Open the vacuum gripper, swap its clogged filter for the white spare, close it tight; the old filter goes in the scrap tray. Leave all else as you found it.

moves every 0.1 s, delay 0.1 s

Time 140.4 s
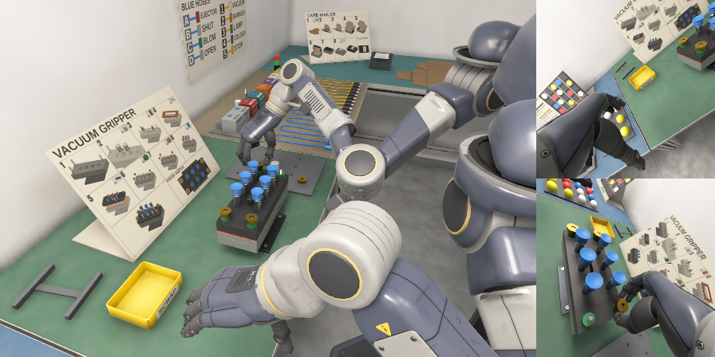C535 R494619437500600500409500458030t517524625i524568625m506568625r490541558l478541553e547594388 L493604312500600500592500461096t515512623i521394624m504394625r487393622l472396602e562593254

Rt499498500m500502500r500499503l501498503
Rm500501500r500500502l500500502
R501499500500507500500r500500502l500500502
R501499500500526500500i500501500
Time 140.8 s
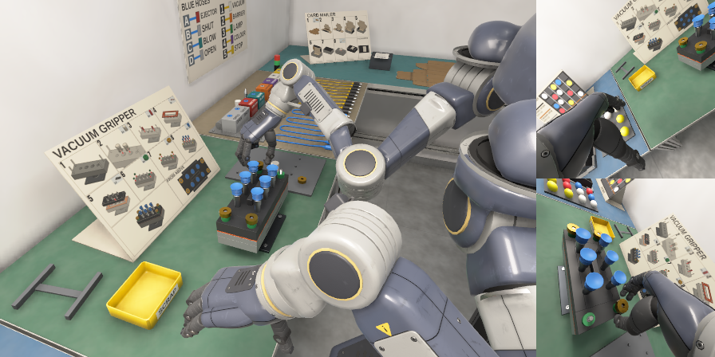C535 R494619437500600500409500459035t516522625i524571625m506572625r491541562l479539557e547594388 L493603312500600500592500461096t515512623i521394624m504394625r487393622l472396602e562593254

R502500500500543500500r499500502l500500502e523504465
R502500500500550500500r499500502
R502499500501551500500r500500502e529501466
R501499501501550500500l500500501
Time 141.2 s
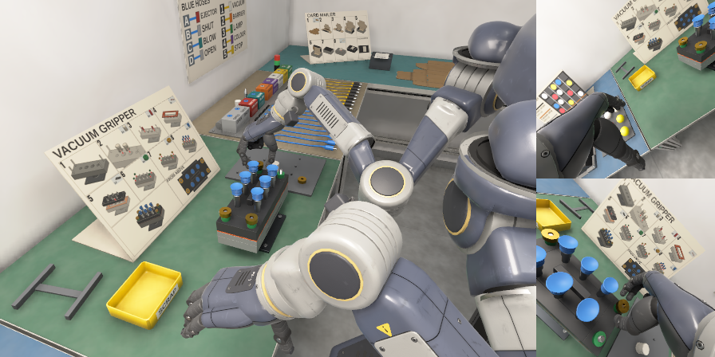C535 R494619437501600499402501522036t516521625i524572625m506572625r490541565l479539559e555595376 L493603312500600500592500461096t515512623i521394624m504394625r487393622l472396602e562593254

R501499501501550500500
R500500501501549500500
R500499501501545500500
R501498501501528501500
